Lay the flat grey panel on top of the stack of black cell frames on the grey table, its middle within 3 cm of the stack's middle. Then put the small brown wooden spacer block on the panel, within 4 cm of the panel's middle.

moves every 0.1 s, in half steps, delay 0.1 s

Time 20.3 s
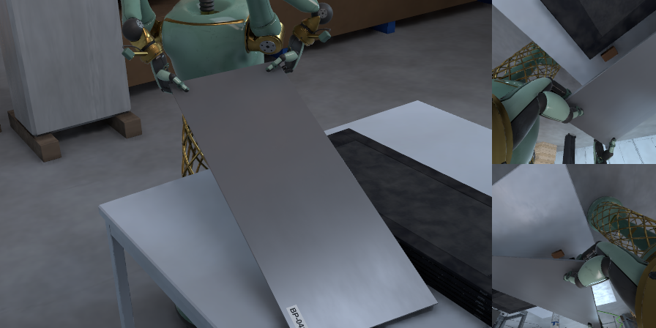C527 R455658662580526446496592539000t513532604i518541605m506542604e415601727 L508652684418523448500408460000t513466604i518456606m504456606e496598716

R513520493506502478500 L506460484504506482500e489496513
R520526493505500477500 L509470489503506483500e499496508
R528532495502498479500 L516482496499504488500e503500500
R531536495499496481500 L520496500497502492500e507502493
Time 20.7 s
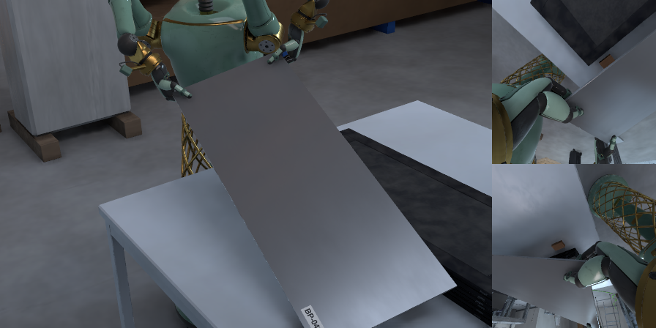C527 R458663659583514446511590542000t513532604i518541605m506542604e409606721 L511647680419535453486410458000t513466604i518456605m503456606e495597718

R531540492498492484500 L520512503496498495500e512502489
R529542489496490488500 L518522504494496499500
R524538485494490495500 L513528505491496501500
R519530486490490500500 L510532507491494504500
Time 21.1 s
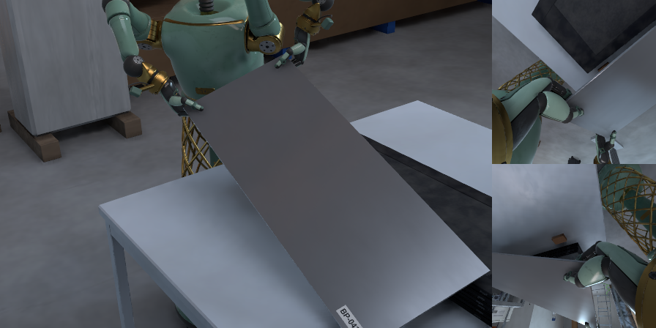C527 R464670657587506451517590541000t513532604i518541605m506542604e408613715 L515651679421535450484409460000t513466604i518456605m503456606e497597717

R519516489487488507500 L513536515490492510500e526506479
R520502490487488512500 L517536520486492515500e542506477
R525488494484490519500 L521538522482492520500
R529474496479492522500 L524540527482490523500
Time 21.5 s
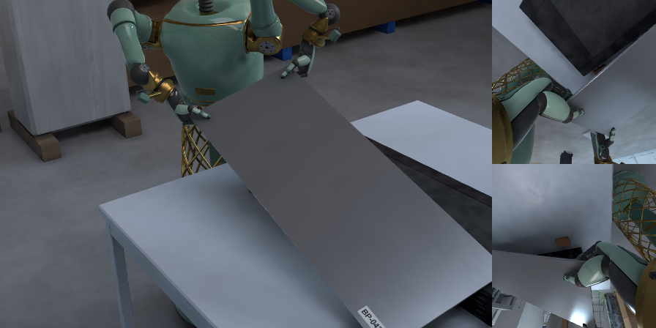C527 R468673654590508458508593535000t513532604i518541605m506542604e412618711 L518658681421524443494405468000t514466604i518457605m503456606e503598714

R530472498479492522500 L524538530482490523500
R530474501482492520500 L521536529485492521500
R527482503486492515500 L514528529489492515500
R522490506490492510500 L509520530493492510500e543520488
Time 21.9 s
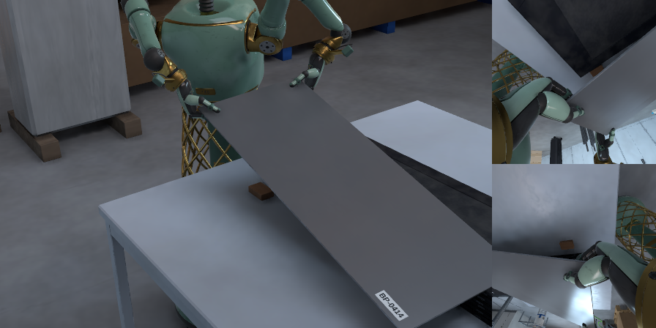C527 R475669654591518462490597522000t513532604i518541605m506542604e421613714 L524666685423504436511403481000t515466604i518457605m503456605e521599713

R518496512495494504500t507535478m498491495 L506512533495494504500t503464476i497525484e528516487
R516498516497494500500 L506506533498494501500e522510496
R517500517497494500500 L507504534500494500500e517514493
R520500520497494500500 L508506536500494500500e514518485
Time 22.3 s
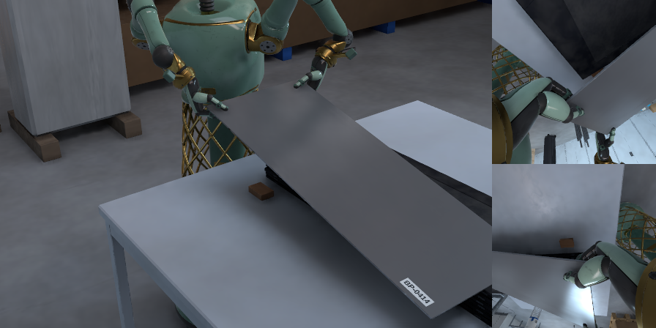C527 R480669656593519467486597518000t513532604i518542605m505543604e425612715 L527669691427500431515402485000t514466604i518457605m503456605e529602712

R520500518497494500500 L510506535500494500500e517516490
R520502518499494498500i496470479m499492495 L510506535500494500500
R520502518499494498500 L509506533500494500500
R521500515499494498500 L509504533500494500500
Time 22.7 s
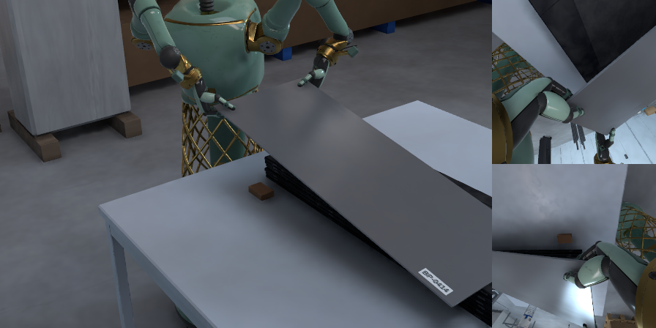C527 R484670660594519472486597517000t513532604i518542605m503543604e426612715 L529670696431500428515402486000t514467604i518457605m503456605e533604712

R521500515499494498500m501494498 L508504531500494500500
R521502515497494500500t507534479m501495498 L508506531500496500500
R518502514497494500500 L508506529498496501500e523516501
R515500511499496498500t506534479m501493496 L506504525498496501500e520518493
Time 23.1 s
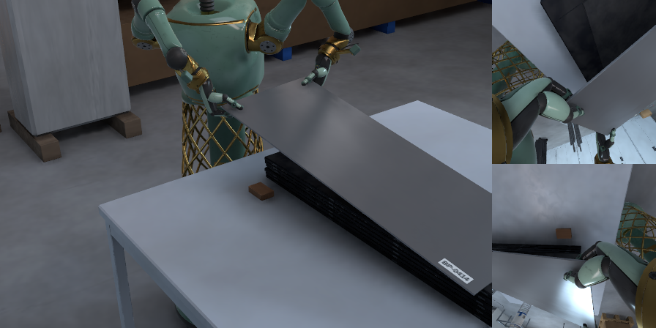C527 R489672663595518476485598516000t513533604i518542606m503544605e428613715 L532671702434500425515402487000t514467604i518457605m503456605e537605713

R510498507499498498500 L502502520500496500500e513516491
R505498506499498498500e499512491 L501500514t502464477i497525485e507514490
L498500511
Rm500492495
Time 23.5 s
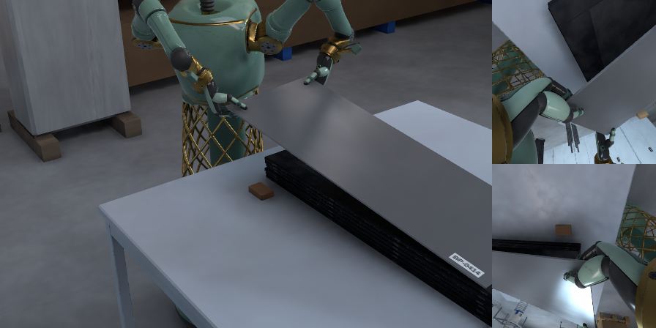C527 R491672664596518478486598516000t513533604i518542605m504543604e427614714 L533672703435500424515402487000t514467604i518457605m503456605e538607712

hold
hold
R499506506497502500500 L497510510500500500500
R499522508496502498500 L498526514499502496500
R501542514493502497500 L500546517497504492500
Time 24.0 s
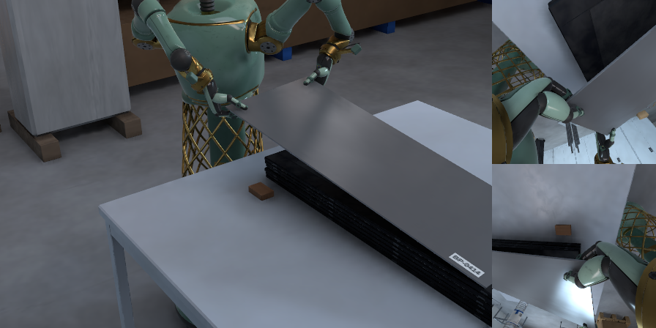C527 R490673664596518477486598516000t513533604i518542605m504543604e427614714 L533673704435500424515402487000t514467604i518457605m503456605e539608712

R503560518492504496500 L504562519497504490500
R504568519492504496500 L507570520499502488500
R504566519492502496500 L507570520499502488500
R502550513493502497500 L503554518499502491500
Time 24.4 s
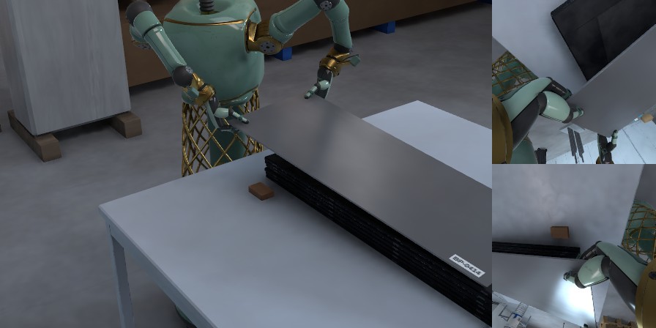C527 R491685667596514475489599511000t513533604i518542605m504543604e423621709 L534685706434503425508401489000t513467604i518457605m503456605e549614714

R500534510494502499500t504526487i496476486m500494497 L499534513500502493500
R499516506t501510496i499491496m500498499 L497516510
Rt500499500i500501500m500501500 L497504507
Rt500498500i500502500m500502500
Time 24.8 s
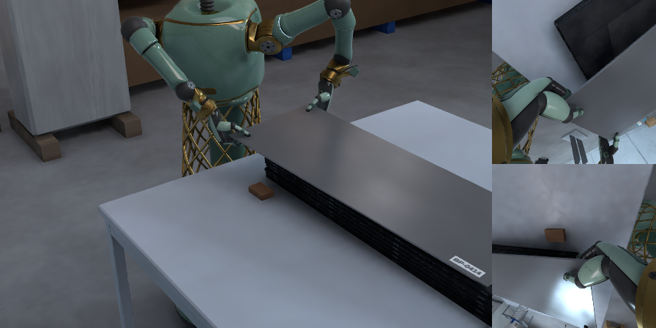C527 R492694669596512474490599508000t513532604i519543606m505544604e419629705 L535693708433506426503401490000t513466604i518457605m503456606e554620717

Rt500497500i500503500m500503500 Lt502465477m502518488
Rt500496500i500503500m500504500
Rt500489500i501517500m500513500
Rt500485500i500522498m499517500
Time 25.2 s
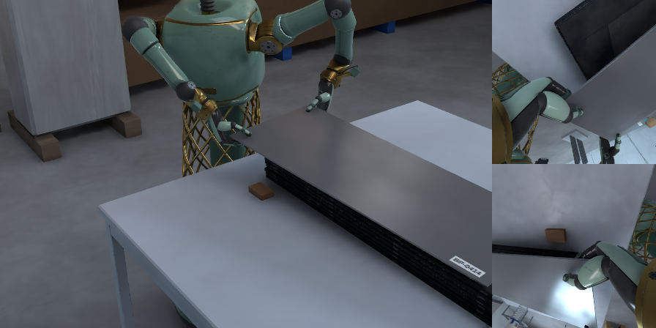C527 R492694669596512474490599508006t513529604i519547606m505547605e420629705 L536694708433506426502401490000t513466604i518456605m503456606e554620717

Rt500488500i499516498m499513500
Ri499506499
hold
Rm500501501
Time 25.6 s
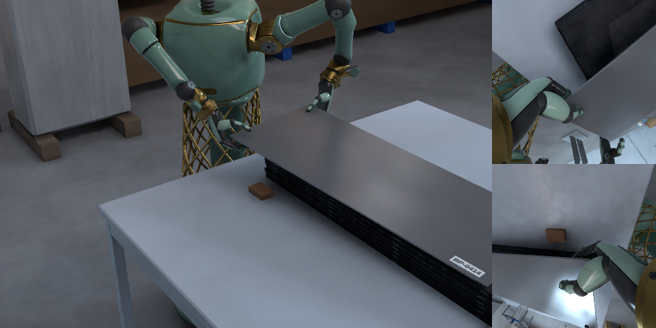C527 R492694669596512474490599508036t513516604i518565605m504563605e419629705 L536694708433506426502401490000t513466604i518456605m503456606e554620717

hold
hold
Rt500500501
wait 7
R496500505t500499500m500501500
R487498507
R477496509t500498500i500501501m500502500
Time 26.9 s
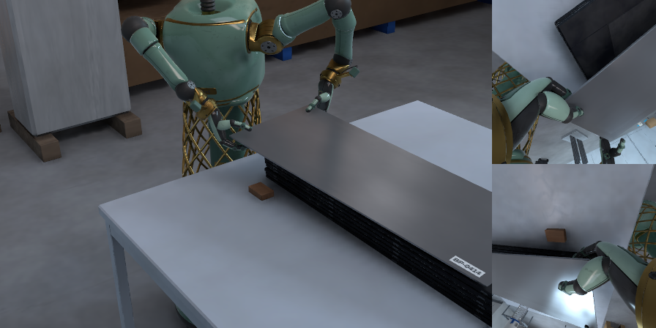C527 R492694669596512474490599508037t513515605i518564605m504564606e418628706 L536694708433506426502401490000t513466604i518456605m503456606e554620717

R459494515
R442492519i500501500 L496498505
R426490521 L500500507t501465478i497526484m502519488
R416488521 L504504509499500498500
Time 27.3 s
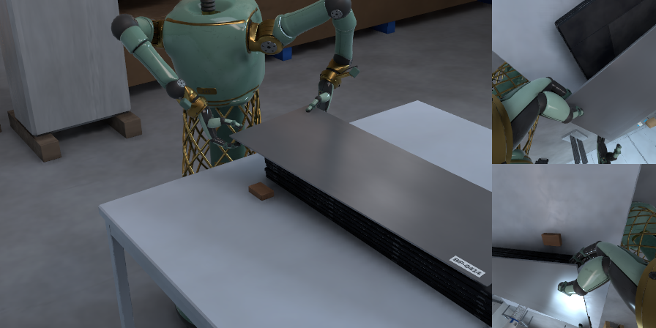C527 R482692672596512473490599508040t513513605i518565606m504566606e407626708 L536694708433506426502401490000t513466604i518456605m503456606e554620717

R410482515 L512510513
R408478509 L519516516499502496500
R405474504 L526524519499502496500
R401470500 L530528521499502496500
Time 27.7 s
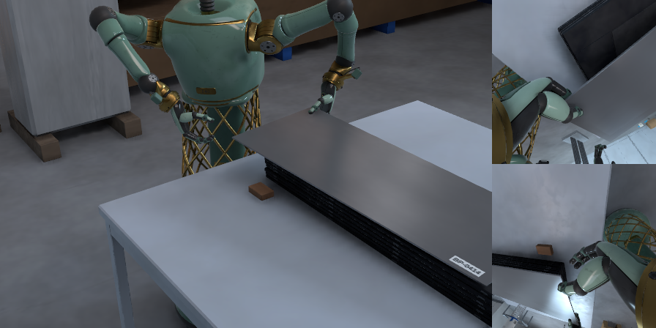C527 R462688674596512473490599508040t513513605i518565605m504566606e394620716 L539697710433507426500401490000t512466604i518456605m503456606e558624719

R400470498 L531526519498502494500
R398470499 L530526518498502494500e515532507
R398470499 L530526518498502494500e513536501
R400470498 L530526518500502493500
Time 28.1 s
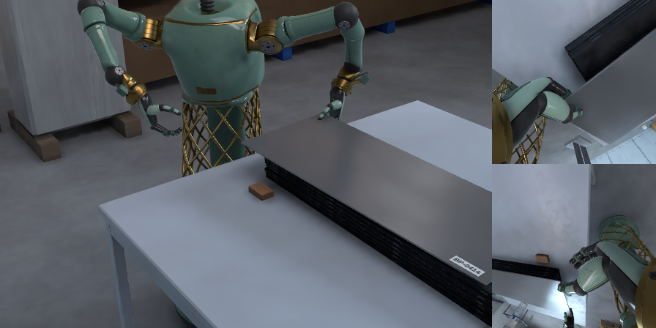C527 R441681674596512473490599508040t513513605i518565605m504566606e386616725 L546704714432509427496400491000t512466604i518456605m503456606e561632720

R410472498 L527522517
R424476500 L523518515499500496500
R444484501 L517512510
R464490501 L510510507t501473486i498521489m501515491
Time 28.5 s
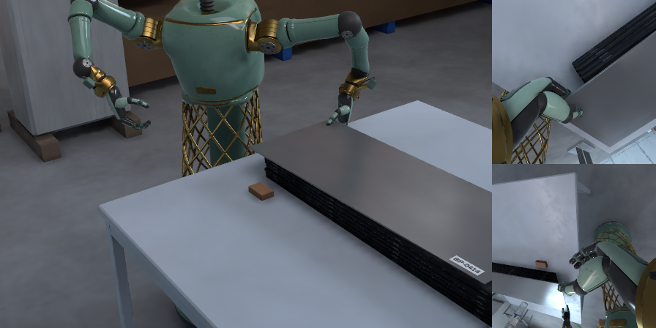C527 R425676673596512473490599508040t513513605i518565605m504566606e383615729 L552709716431511428493401491000t512466604i518456605m503456606e563636722

R481496501 Lt500490496i499507497m501505497
L502502503500500497500t500500499i500498500m500498500
L502502503t500501499i500497500m499497500
R502498503 Lt500501499i500496500m499496500
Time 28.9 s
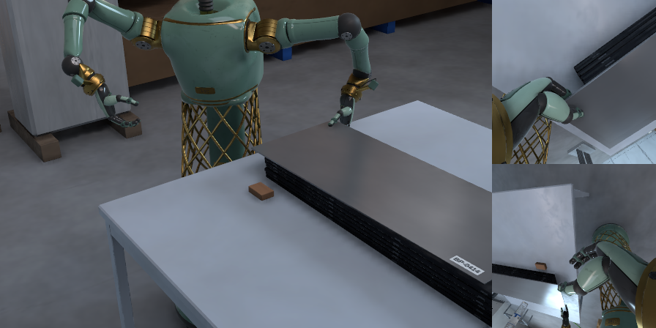C527 R420675673596512474490599508040t513513605i518565605m504566606e382615730 L553710717431512428492401492001t512469604i518456605m504456605e564637723

Lt500502499i500495500m500495500
Lt501510500i500488500m500487500
Lt501515500i500486500m500486500
Lt501512501
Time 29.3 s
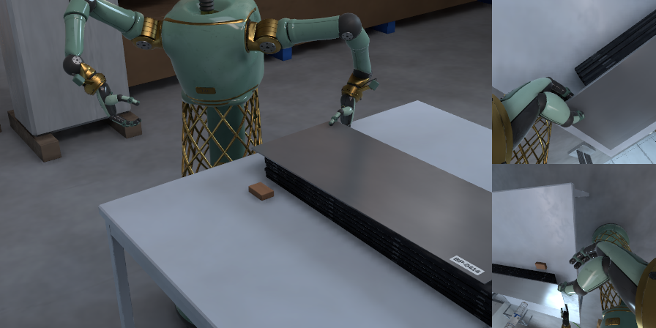C527 R420675673596512474490599508040t513513605i518565605m504566606e382615730 L553710717432512428492401492015t512475604i518448605m503447605e564637723

Lt500505500m500495500
Lt500499500
Lt500498500
hold
hold
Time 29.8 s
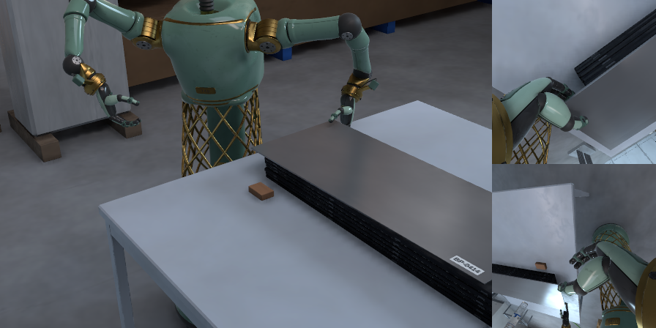C527 R420675673596512474490599508040t513513605i518565605m504566606e382615730 L553710717432512428492401492031t513482604i518439605m503439605e564637723

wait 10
R497502502 L498500501
R494502502
hold
hold
hold
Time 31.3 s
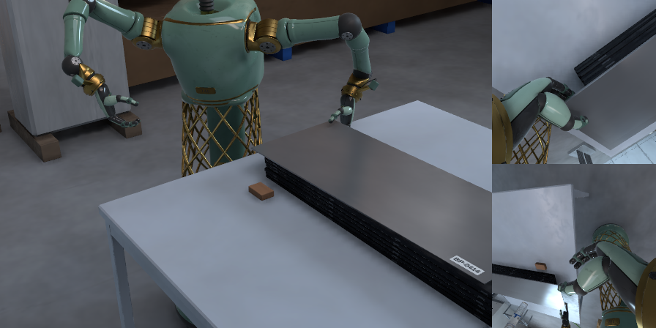C527 R419675673596512474490599508040t513513605i518565605m504566606e382615730 L553710717432512428492401492030t513482604i518439605m503439605e564637723

L493500510
L484500522
L471500535t500495499i500503499m500502499
L461500545502500499500t500497500i500503500m500504500
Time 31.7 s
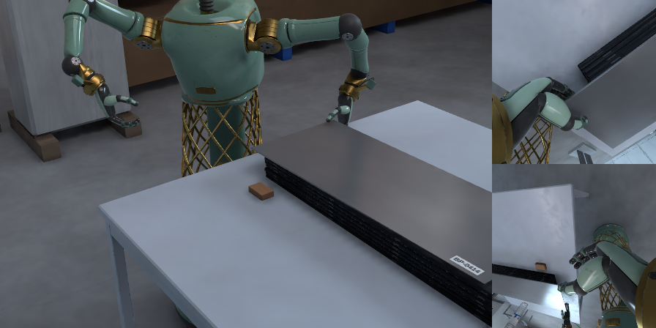C527 R419675673596512474490599508040t513513605i518565605m504566606e382615730 L550710721432512428492401492029t513482604i518440605m503440605e564638724

L458504538508496494500t501493499i500504499m500503499
L465508523515492489500t502483495i500511497m500506498
L470512507518488484500t500497500i500503500m500504500
L474514494523486481500i500501501
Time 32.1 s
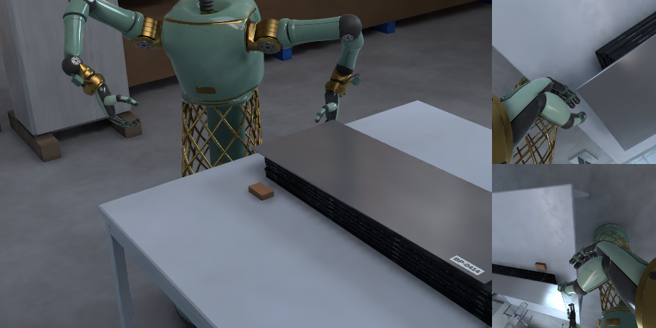C527 R419675673596512473490599508040t513513605i518565605m504566606e382615730 L543712726436521426486402484013t514471602i518447603m503444604e564638724

L481514487523486484500i500497502m500499501
R500500503 L488512487519488486500t500494498i500504499m500502499
L500506483513492491500t500501501i500501501m500501501
L511502477506496495500t500494498i500504499m500503499
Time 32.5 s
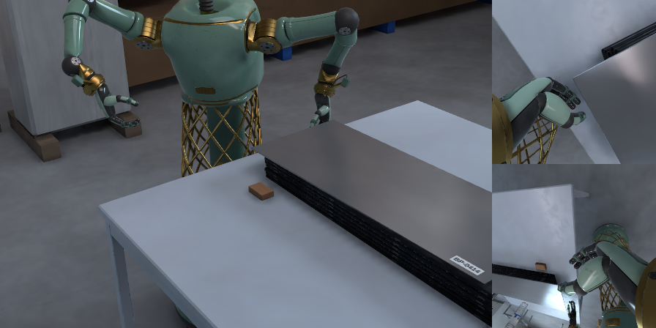C527 R419675673596512473490599508040t513513605i518565605m504566606e382615730 L540715722448541425477409466011t513471603i518448604m503447604e561632720

L520502473t501487495i500509497m500505498
L523500471t500503501i500499500m500499500
L525498470m500498501
L525500470t502513505
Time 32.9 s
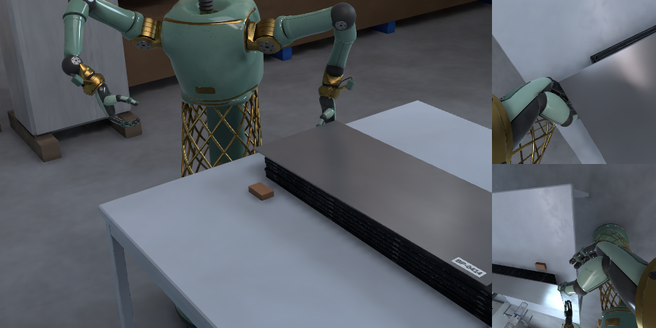C527 R419675673596512473490599508040t513513605i518565605m504566606e382615730 L544715717449542425476409465004t511466601i518451604m503448604e559629718

L525500470t503511503i500497501
L523500471t503508502
L520500476t504506501
L513496483t504505501
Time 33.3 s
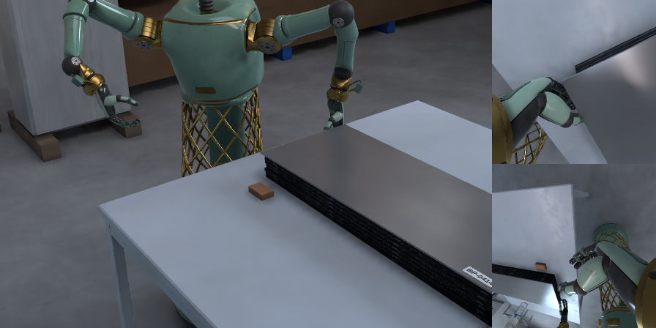C527 R419675673596512473490599508040t513513605i518565605m504566606e382615730 L550716710448542425476409465018t511477605i518446605m503447605e557627716

L505486496
L496476508t504503500
L489462515t503502500
L485454521t503500500
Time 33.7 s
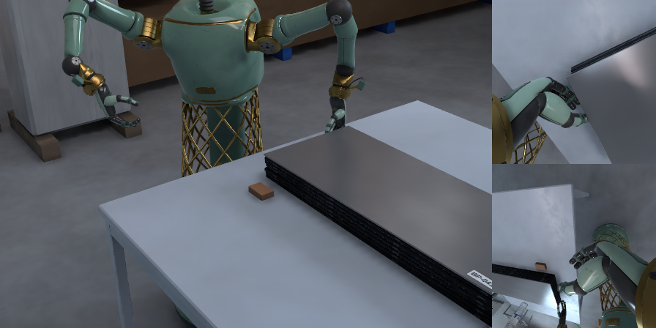C527 R419675673596512473490599508040t513513605i518565605m504566606e382615730 L550712710449542425476409465020t514479605i518446605m503447605e556625715

L487460519t499497499
L491474514t498496499
L496488508
L498496504t498498500
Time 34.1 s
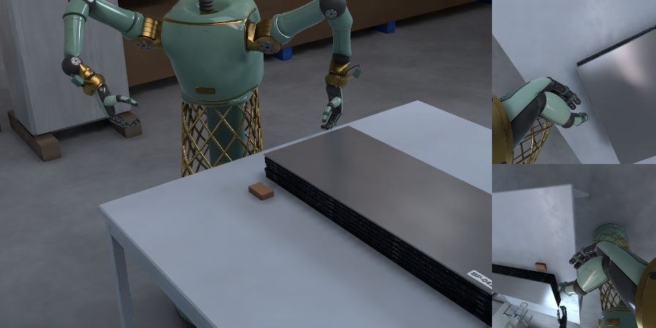C527 R419675673596512473490599508040t513513605i518565605m504566606e382615730 L548705713449542425476409465018t514477605i518446605m503447605e552619713

hold
hold
hold
Le503488518
L500500503e505480534
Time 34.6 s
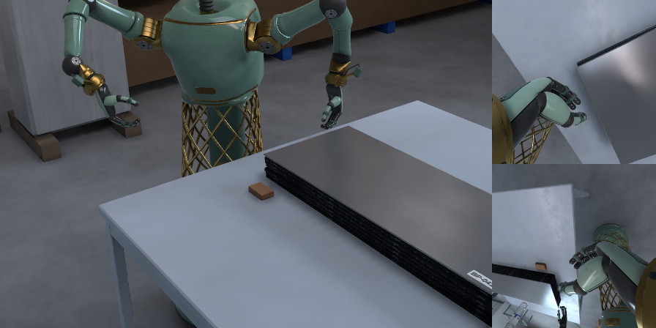C527 R419675673596512474490599508040t513513605i518565605m504566606e382615730 L548704713449542425476409465017t512475605i518446605m503447605e551619713

Le505478538
Le504480539
Le504482539
L498498501t500504500i500496500m500496500e502486530
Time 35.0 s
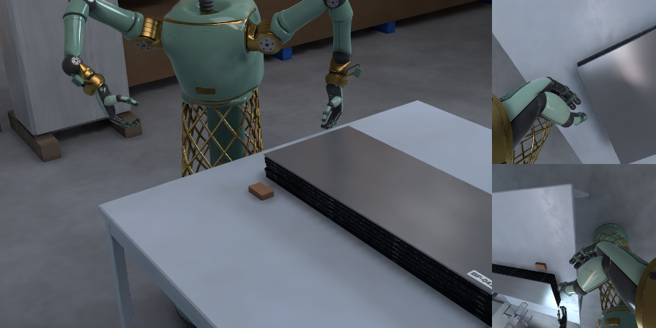C527 R419675673596512474490599508040t513513605i518565605m504566606e382615730 L548704713449542425477409465016t512475605i518446605m503447605e553615722

L499490496500500497500t500512500i500488500m500487500
L500482490t500520500i500480500m500479500
L501472477498496494500
L500464463499494491500
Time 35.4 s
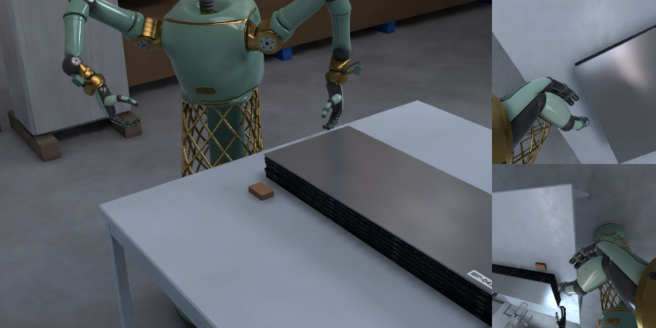C527 R419675673596512474490599508040t513513605i518565605m504566606e382615730 L548701710451543424474410465050t512491605i518429606m503429605e550610725

L501460443498490487500
L501460426496488484500e436462477
L501466413496488481500e439470473
L502476403496486481500
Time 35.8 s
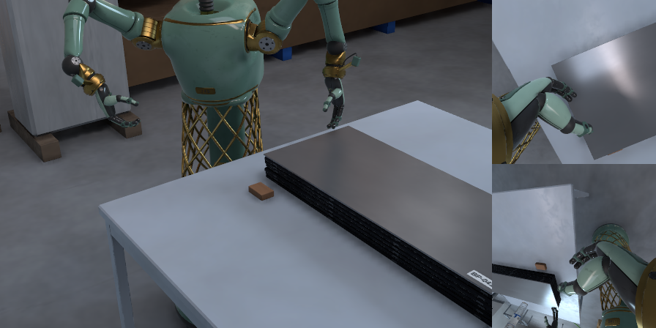C527 R419675673596512473490599508040t513513605i518565605m504566606e382615730 L549693694463548421466413464058t512496605i518426605m503425605e537601720

L504480399496486481500
L502482397495486479500
L495486397496484478500
L489490399499486478500
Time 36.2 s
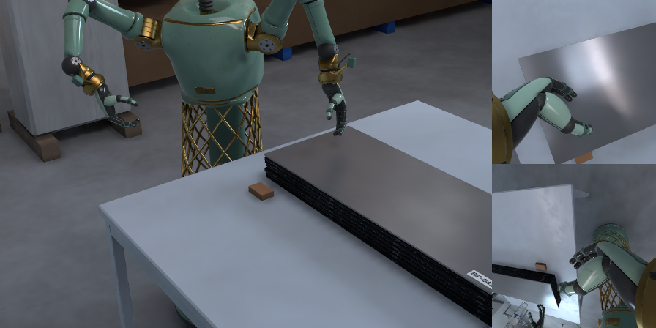C527 R419675673596512473490599508040t513513605i518565605m504566606e382615730 L550690673477551417458418462058t512496605i518426605m503425605e529600715

L476494404502488476500
L462500409506488474500
L446506418512490472500
L436510428516492471500
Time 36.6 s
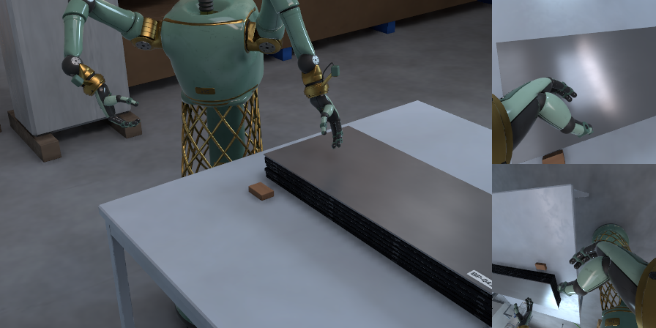C527 R419675673596512473490599508040t513513605i518565605m504566606e382615730 L542690650497559419445431452058t512496605i518426605m503425605e512605702

L432512443516494471500
L430514457518496470500
L430512474518500470500
L429512487518502470500
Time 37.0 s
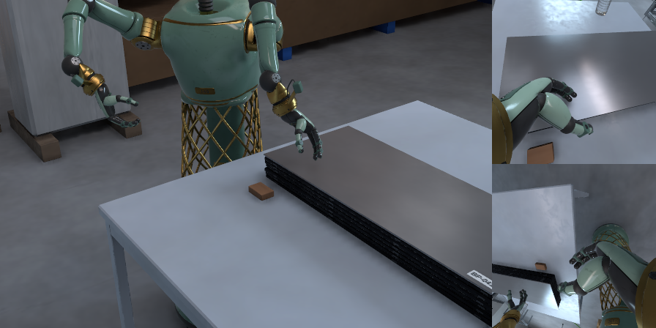C527 R419675673596512473490599508040t513513605i518565605m504566606e382615730 L529693641513567427435450443058t512496605i518426605m503425605e505611697

L431514500519506469500
L435518512518508467500
L435522527517508468500e449550490
L437528536515508470500e460552492
